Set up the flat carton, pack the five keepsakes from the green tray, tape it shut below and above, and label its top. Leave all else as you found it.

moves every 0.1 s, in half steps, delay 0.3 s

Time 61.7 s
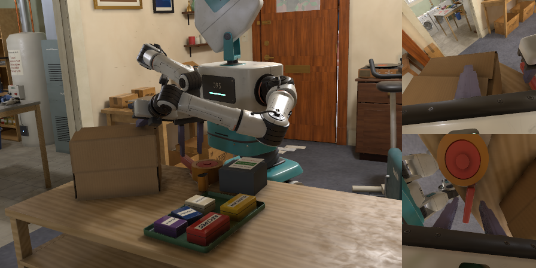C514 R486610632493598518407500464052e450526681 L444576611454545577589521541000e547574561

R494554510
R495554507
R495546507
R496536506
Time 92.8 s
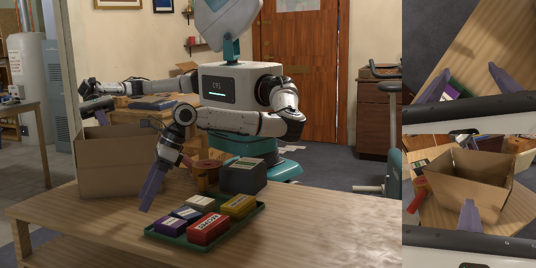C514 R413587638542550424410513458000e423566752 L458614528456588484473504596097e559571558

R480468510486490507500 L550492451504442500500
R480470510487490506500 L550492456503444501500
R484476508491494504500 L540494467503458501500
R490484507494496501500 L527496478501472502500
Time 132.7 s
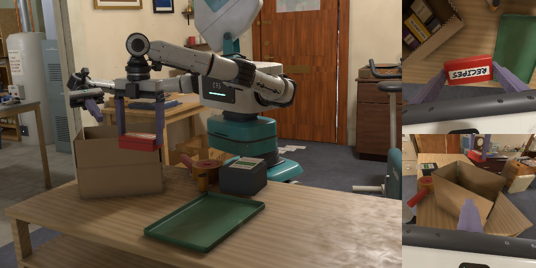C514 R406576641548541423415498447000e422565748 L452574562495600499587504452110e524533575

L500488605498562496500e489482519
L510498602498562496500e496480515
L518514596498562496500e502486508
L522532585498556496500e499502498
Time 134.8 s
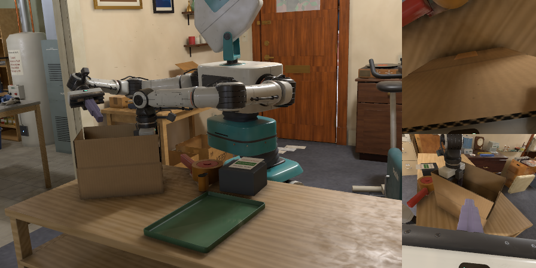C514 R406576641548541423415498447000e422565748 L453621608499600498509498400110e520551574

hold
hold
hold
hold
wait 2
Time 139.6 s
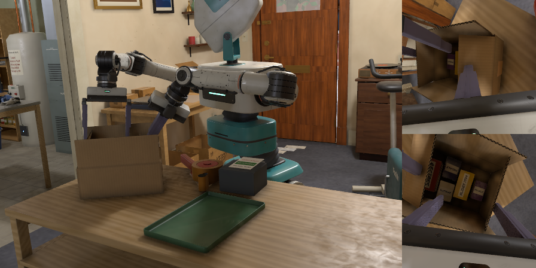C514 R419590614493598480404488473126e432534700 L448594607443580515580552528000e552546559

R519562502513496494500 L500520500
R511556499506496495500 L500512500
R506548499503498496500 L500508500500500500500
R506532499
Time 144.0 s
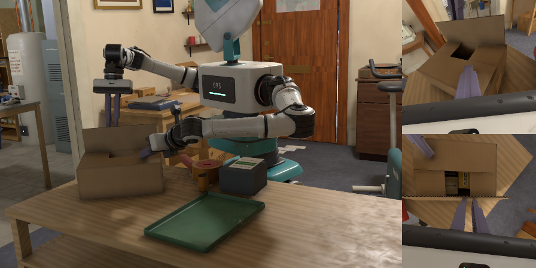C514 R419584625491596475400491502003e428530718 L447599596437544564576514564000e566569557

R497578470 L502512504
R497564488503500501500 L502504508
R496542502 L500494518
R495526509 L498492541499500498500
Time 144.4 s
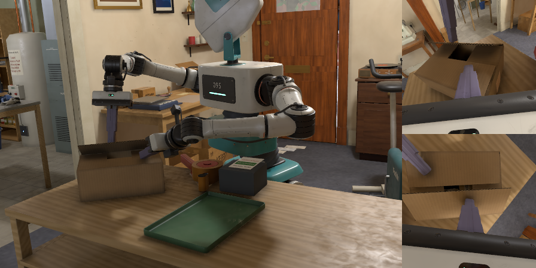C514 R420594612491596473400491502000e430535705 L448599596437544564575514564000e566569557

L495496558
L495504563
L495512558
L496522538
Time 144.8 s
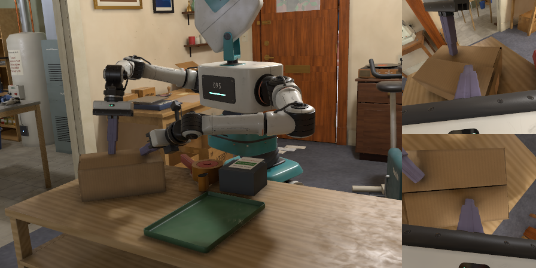C514 R420600611491596474400491502000e429538704 L447596603437545563575514565000e566568557

L497528513
L500522500
hold
hold
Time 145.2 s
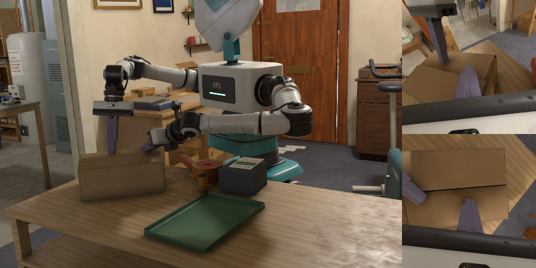C514 R420600611491596474400491502000e429538704 L447599611437544564575514564000e564569557

R496510506502506499500 L499520498498506496500
R496510511502512499500 L500520496498512496500
R498510514502514499500 L499520494497514495500
R500510518504514498500 L498520492497514495500
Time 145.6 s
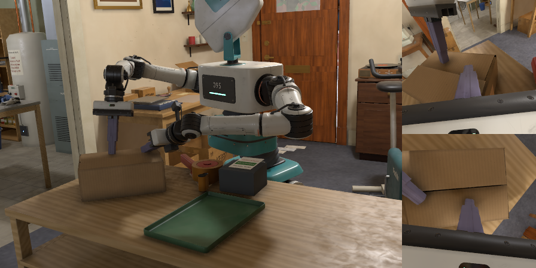C514 R420600611490596474400491503000e429538704 L447599611437544564575514564000e564569557

R500512518504512500500 L499520489498514496500
R499512516504510500500e502490504 L499520489496510497500
hold
hold
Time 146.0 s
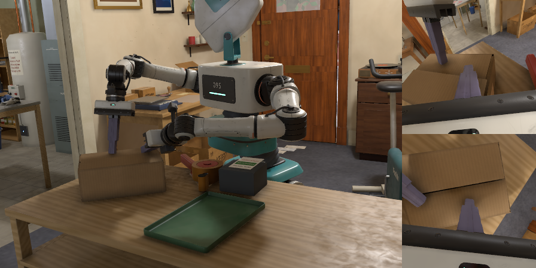C514 R420600613487596474401491514000e429537706 L447599611446543572583513554000e559571558

hold
hold
R500482509
R506456513505500497540
R540450514507494496540
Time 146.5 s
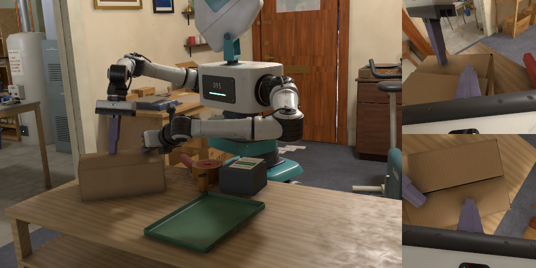C514 R420600614487596475402491516000e429536706 L447599611448543573584513552000e558572558

R579466519513486494540
R604488525514480493540
R615506530517476494531
R621516534520474495500
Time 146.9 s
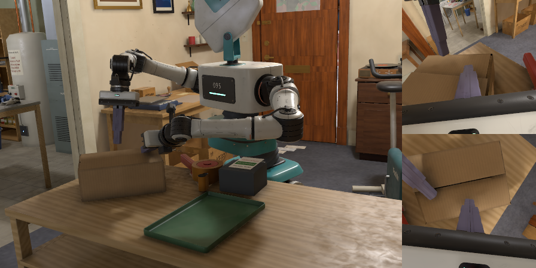C514 R430591618491597479401493511021e431531706 L447599611448543573584513552000e558572558

R621520534520474495500e519486471 L499520489496500497500
R620526535521472497500
R614538533521472498500
R604556529522472500500
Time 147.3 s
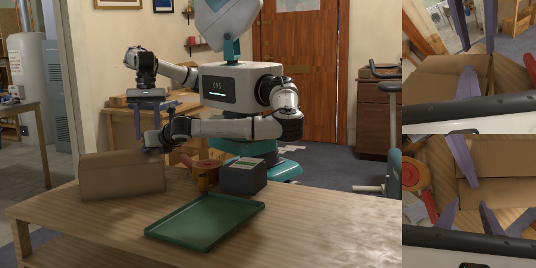C514 R453593624496599490400496493052e433529704 L447599611448543574584513552000e558572558

R589566523523472502500
R565558515519478502500
R541544507514486502500
R519524502
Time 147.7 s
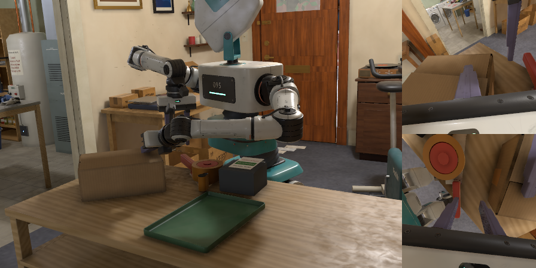C514 R480605632496600508405498469052e441530689 L447599611448543574585513552000e558572558

R504508500502498499500
hold
hold
hold
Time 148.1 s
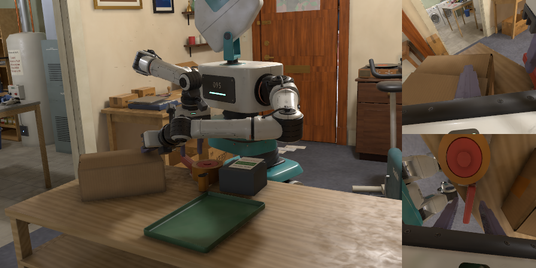C514 R486611633494599514407499463052e445532683 L447599611448543574585513552000e558572558

hold
R498502496
R497502495
hold
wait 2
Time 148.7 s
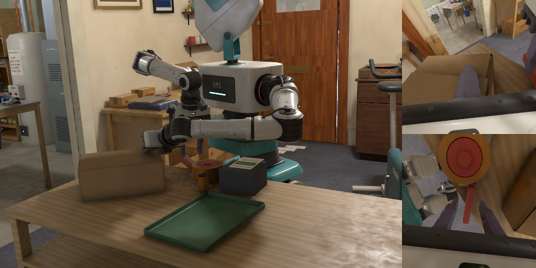C514 R486611633494599513407500463052e445533683 L447599611448543574585513552000e558572558

R496524500
R495546503
R495552503
R495550504
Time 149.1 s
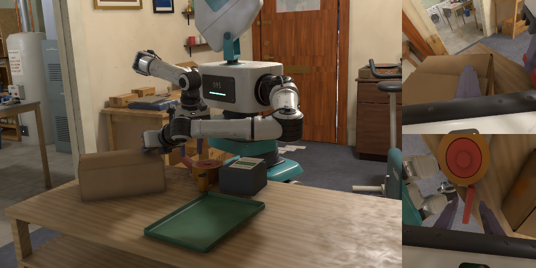C514 R486613633494599513407499462052e445534683 L447599611448543574585513552000e558572558

R497546504
R496536502
R498520501
hold
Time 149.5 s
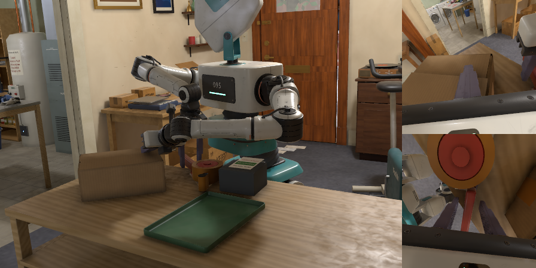C514 R485624634494599514407500463052e443539682 L447599611448543574585513552000e558572558

R499502498
R499502498500500500460
R497500499500500500460
R499500498500500500460
R498500496500500500460
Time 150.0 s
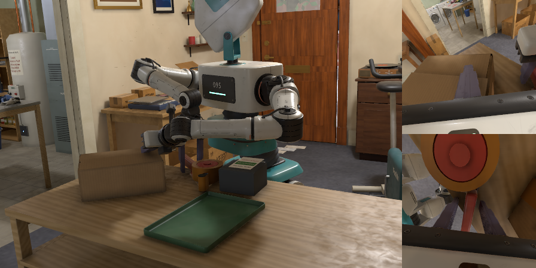C514 R485626634494599513407499463052e443540681 L447599611448543574585513552000e558572558

hold
R499502498
hold
hold
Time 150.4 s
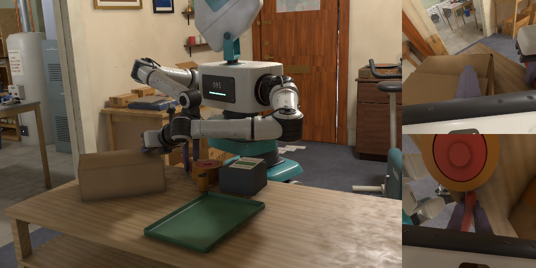C514 R485626634494599513407499463022e443540681 L447599611448543574585513552000e558572558

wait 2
R499470503
R498440514502504499500e497460521
R501424548502514499500
R505422587504526498500
R508426607505530497500
R507428610506534499500
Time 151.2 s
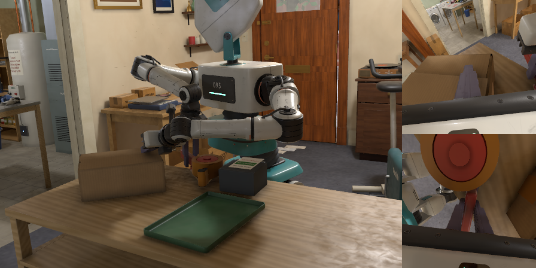C514 R485618637494599515406499465022e442533686 L447599611448543574585513552000e558572558

R495424603504540500500
R481418592499548503500
R456416564494556505500
R434418530487560506500
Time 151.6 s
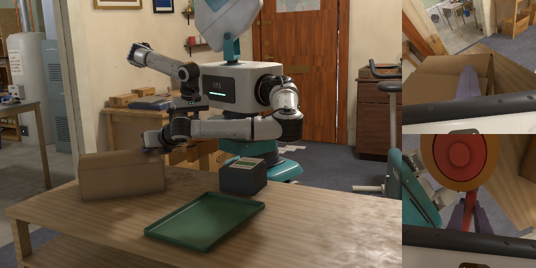C514 R486603658497598519401500485022e437524699 L447599611448543574585513552000e558572558

R420424499483560506500e500482605
R412430479478558506500e505488587
R407438456473558504500e503498565
R404446440469558504500e501502547
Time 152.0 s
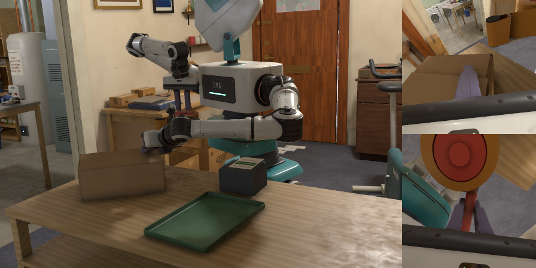C514 R477585673500599514404497526022e434516725 L447599611448543574585513552000e558572558

R401452430466556503500e500504531
R402454423464554500500e498506523
R403456421463552493500e495510516
R406460417462552490500e492514511
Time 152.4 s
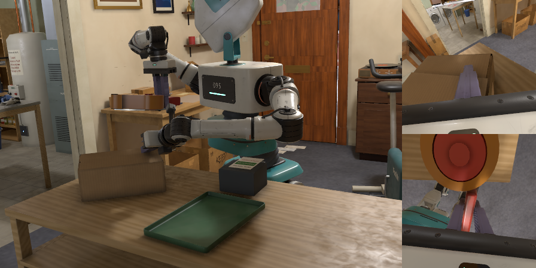C514 R455570664500600493429505570022e435516741 L447599611448543574585513552000e558572558

R410464417460550486500e490518507
R416466419459546480500e487522504
R419468417459544476500e485526501
R423470415458542474500e485528496
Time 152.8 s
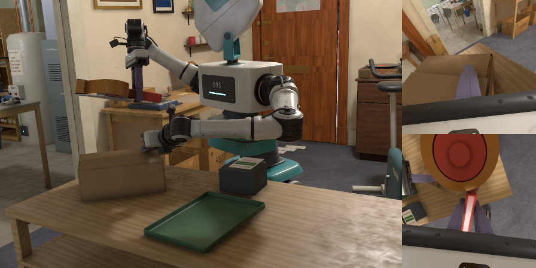C514 R435562648499594467462530588022e433518742 L447599611448543574585513552000e558572558

R426470418459538471500e484530495
R428470422459536467500e482532491
R433472426461534461500
R441474429464528458500
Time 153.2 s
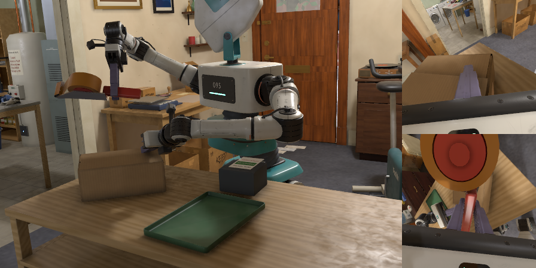C514 R420556633502583444496556583022e430523741 L447599611448543574585513552000e558572558

R447476433465522455500
R451480437465518451500
R458482442467512447500
R465482446470508448500
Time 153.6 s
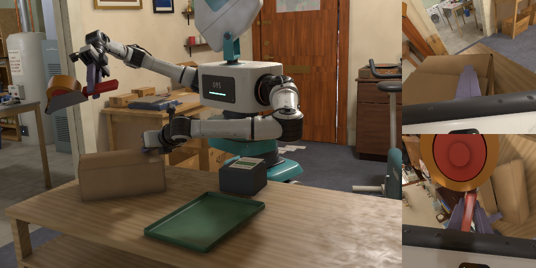C514 R405550616510559420539572558022e425534735 L447599611448543574585513552000e558572558

R465482451470508448500
R464480453469506446500
R465480455469504446500
R466484454470506448500
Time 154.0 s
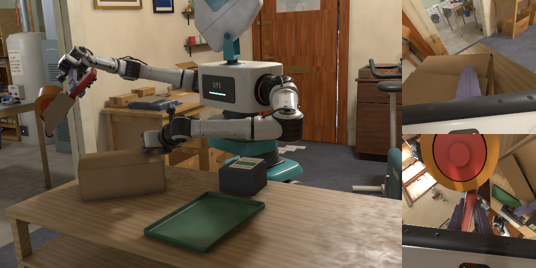C514 R398546605521534409568562539022e422543728 L447599611448543574585513552000e558572558

R465496457474506451500
R467512465478504455500
R476538478489502470500
R484560490498502483500
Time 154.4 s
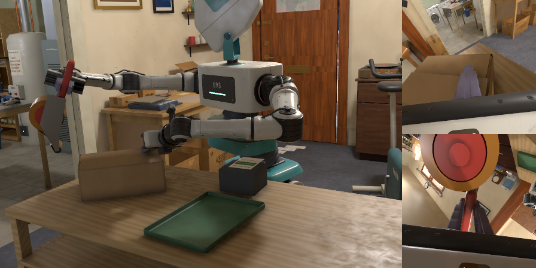C514 R390542594525497403592532523022e423559712 L447599611448543574585513552000e558572558

R489566496501502488500
R494566496501500493500
R504548498502500495500
R513526500
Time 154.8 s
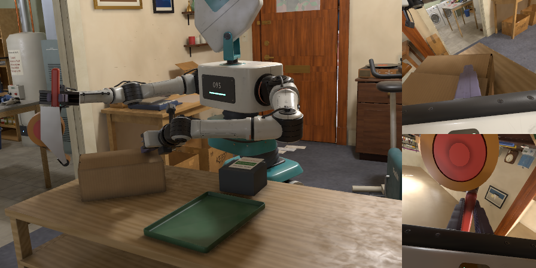C514 R386552590522485404597513520022e425568707 L447599611448543574585513552000e558572558

R520508504
R521504503
R513500500
R504500498500498500500
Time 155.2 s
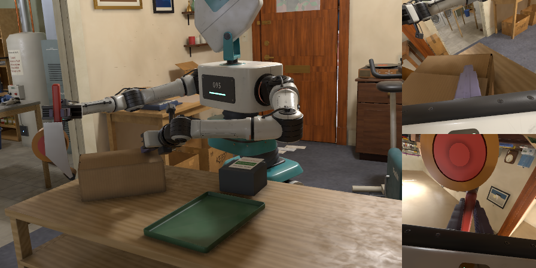C514 R387561591520485403598509519022e425573711 L447599611448543574585513552000e558572558

R501500497
hold
R502500499
R509494500
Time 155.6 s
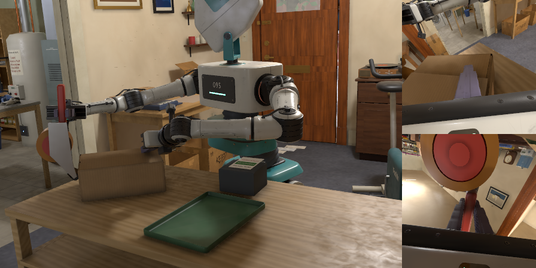C514 R390561591521485403598510520022e424573713 L447599611448543574585513552000e558572558

R513486500
R513474498
R510464497500498496500
R508460498
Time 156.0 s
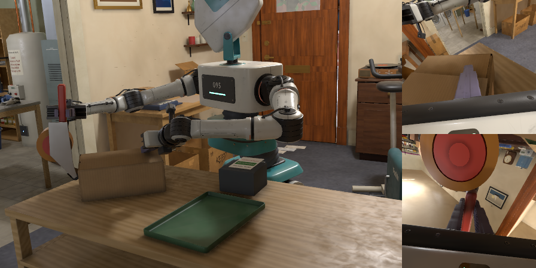C514 R391560591521485403597511520022e424573714 L447599611448543574585513552000e558572558

R508458498500500496500
R513460500500500500500
R521464501499498503500
R527480505499500507500
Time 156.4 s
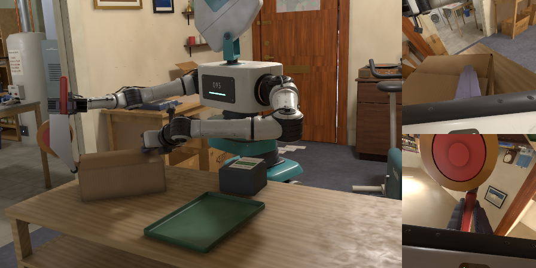C514 R392552592522485404597513520022e423570716 L447599611448543574585513552000e558572558

R532492507497500513500
R539502507496500515500
R543508506496500515500
R547512506497498513500
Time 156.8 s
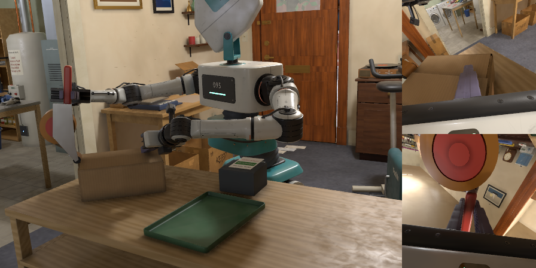C514 R396546592522485404597516520022e422568719 L447599611448543574585513552000e558572558

R552512506498498510500
R556516506499498507500
R553516508496498511500
R554514509497498513500
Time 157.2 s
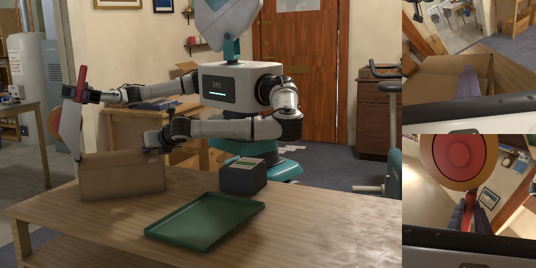C514 R407547595524486404593532518022e421571727 L447599611448543574585513552000e558572558

R555514508499498512500
R555514508498498510500
R551514508498498510500 L498518492496496495500
R536514505499500507500 L490510489496482495500
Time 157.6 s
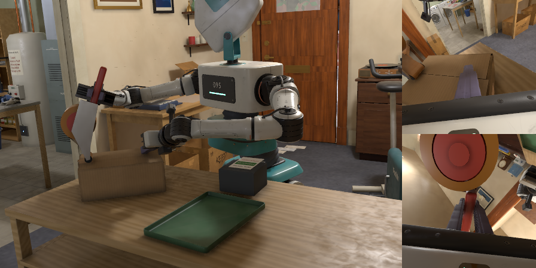C514 R420549597525486404589541518022e422573733 L447599611448543574584513552000e558572558

R521512501 L483500484496466495500
R509510500502498499500 L485490465496464497500
R502510499502498499500 L493484445498472501500e536472496
R502510499500500500500 L506490426498486501500
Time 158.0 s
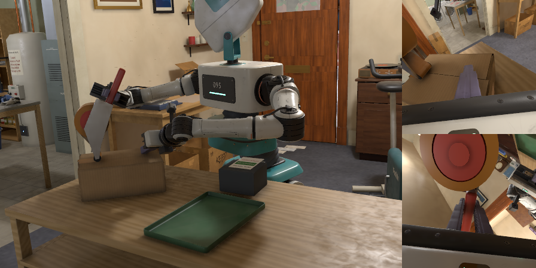C514 R429550599526486405586549517022e422574735 L446599611444544571582513556000e560571558

R504510498 L514500420500496500500
R504510498502500499500 L511516441
R507510501500500500500 L506526471
R522512505500500500500 L500522491
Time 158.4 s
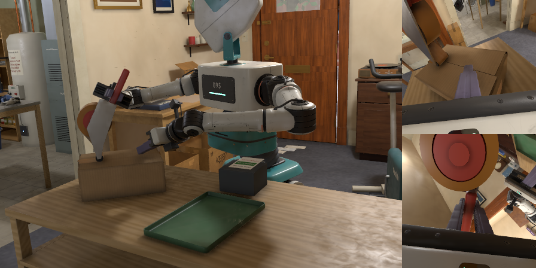C514 R432550599527486405584551517022e422574736 L446596597431545557568513572000e569567557

R539512507501500502500 L499520494
R553514508501500502500 L500522496
R558512509501498502500
R563512509503498501500
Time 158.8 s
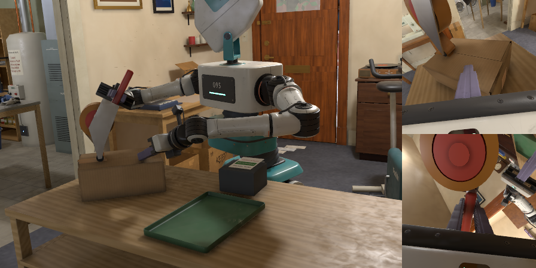C514 R436551600527486405583554516022e422575738 L447599592431544558568513572000e569569557

R563512509500498500500
R563512509500498500500
R563512509503498501500
R563512509503498501500
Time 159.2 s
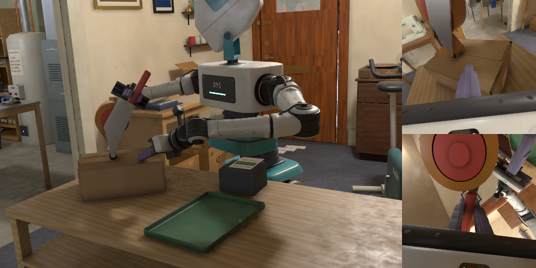C514 R450552603528487405580558516022e422572740 L447599592431543558568514572000e570569557

R563510509500500500500
R563510509500500500500
R563510509501498502500
R563512509501498502500
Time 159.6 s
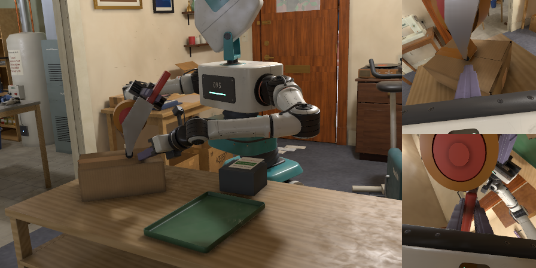C514 R464553606529488405577562515022e421568740 L447599592431543558568514572000e570569557

R562510508501498502500
R559510507501500502500
R555508507500500500500
R550508507500498500500
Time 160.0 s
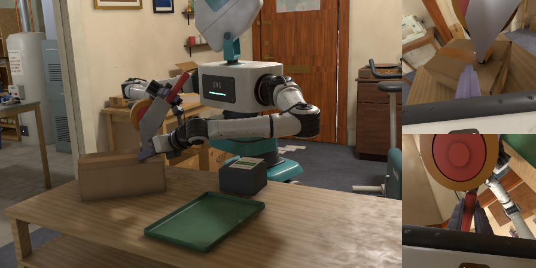C514 R479555609529488405574566515022e420564736 L447599592431543558568514572000e570569557

R545508505501498502500e500486469
R538516504501498502500
R526520503496500511500
R514528502496500515500
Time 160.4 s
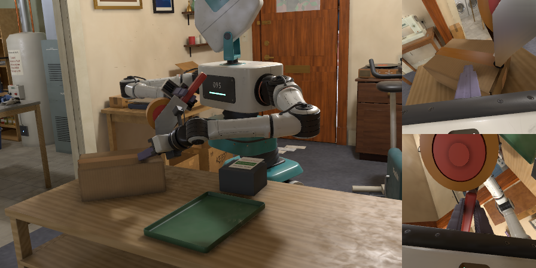C514 R490556611529488405572568514022e420562731 L447599592431543558568514572000e570569557

R504532498496500515500
R491530495497500513500
R484526495498500510500
R481522494498502510500
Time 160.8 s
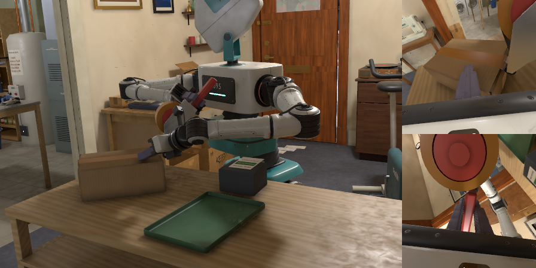C514 R496562612530490405568572514022e421565726 L447599592431543558568513572000e570570557

R484522495498502510500
R486522494
R488520495e502508504
R489520496e502506504
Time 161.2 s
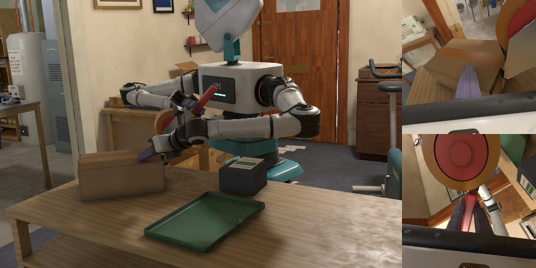C514 R495568612532490406565574514022e421570728 L447599591431543558568514572000e570570557

R489520496e504510503
R487518495e503510505
R484512495498502505500e503506505
R481502494499502503500
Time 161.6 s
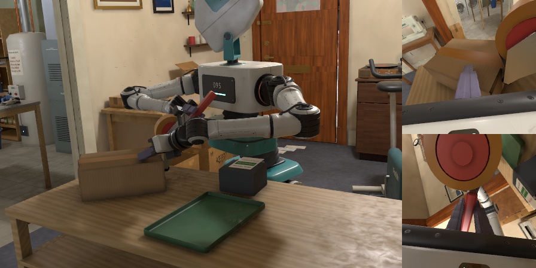C514 R495573612532490406565574514023e422575729 L447599591430543558568514572000e570569557

R479494493500502500500
R476490492499502498500
R474488493499504498500
R474488493499504498500
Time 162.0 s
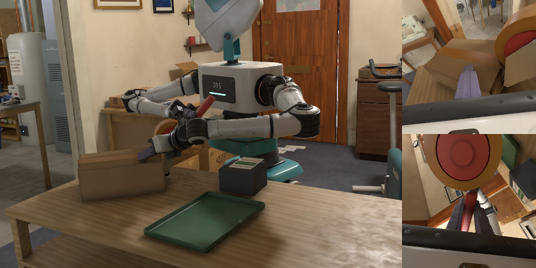C514 R494575612532490406567573515023e422576730 L447599591431543558568514572000e570569557

R474488493499504498500
R471488492499504498500
R471488492499504498500
R471488492501504497500
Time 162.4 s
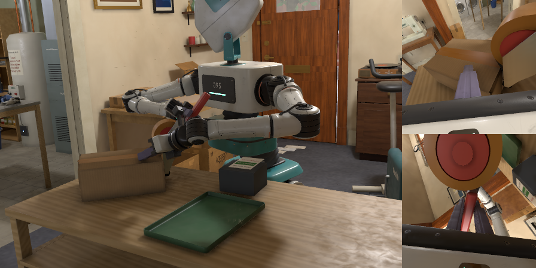C514 R490572611531489406573566516023e422577732 L447599591430543558568514572000e570569557

R471490492501504497500
R471490492499504498500
R471492492498504501500
hold
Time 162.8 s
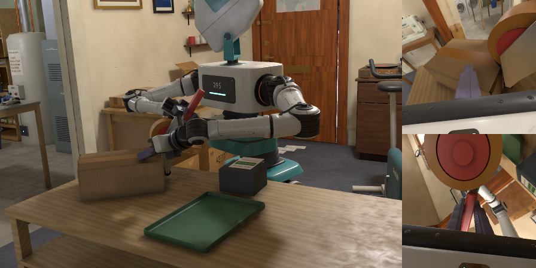C514 R488570610530488405577561517023e422577734 L447599591430543557568514572000e570569557

R481498494499504507500
hold
hold
R502496499 L507496492
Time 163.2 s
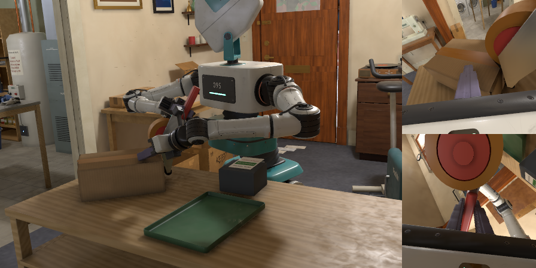C514 R485568610530488405581556518023e422577735 L446599591430543557568514572000e570569557

R518486505497500508500 L515470486496500493540
R536464518502486504500 L524438472496498491540
R544442532506470499500 L535422463496498487540
R542428544508454498500 L544424449496498482540
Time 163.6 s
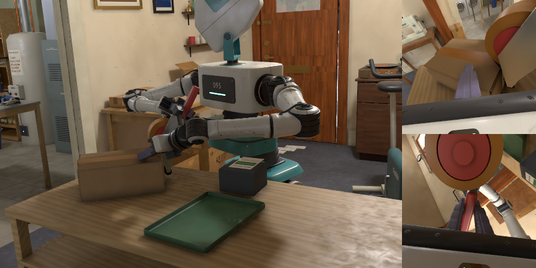C514 R485568610529488405580557517023e422577734 L447598591431544557568513572000e570569557

R535424554509444500500 L552430439493500477520
R523444560508442512500 L563434429492502475500e501452502
R512474561502446526500e500494504 L570440425489504474500e495452503
R498510555494452538500e499502494 L573452426489506474500e488458503
